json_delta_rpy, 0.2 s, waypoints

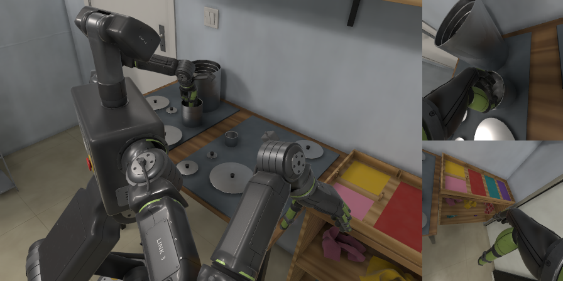R 310 -428 1071, 0 0 -100, 96 -29 0, 96, tips 15 -12 123, 21 106 124, 4 106 125, -13 107 122, -28 104 102. L 409 396 891, -8 -13 -99, -52 -84 15, 22, tips 14 -36 122, 24 -82 125, 6 -64 124, -10 -40 66, -22 -39 60. Base. Camera -101 -727 1611, 39 71 -59, 89 -46 2

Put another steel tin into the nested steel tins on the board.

{"right": {"position": {"x": 0.1, "y": 0.1, "z": 0.0}, "rotation": {"roll": 0.0, "pitch": 0.1, "yaw": 0.0}}, "left": {"position": {"x": 0.4, "y": 0.4, "z": -0.2}, "rotation": {"roll": -0.1, "pitch": 0.1, "yaw": 0.0}, "grip": 0.89, "thumb": {"thumb_x": 1.6, "thumb_y": 47.5, "thumb_z": -1.5}, "index": {"index_x": 0.1, "index_y": -0.2, "index_z": 0.0}, "middle": {"middle_x": 0.0, "middle_y": -35.9, "middle_z": -1.5}, "ring": {"ring_x": 0.0, "ring_y": 0.0, "ring_z": 0.1}, "little": {"little_x": 0.2, "little_y": 0.0, "little_z": 0.1}}, "base": {"forward": 0.1, "left": -0.2, "turn_left": 0.0}}
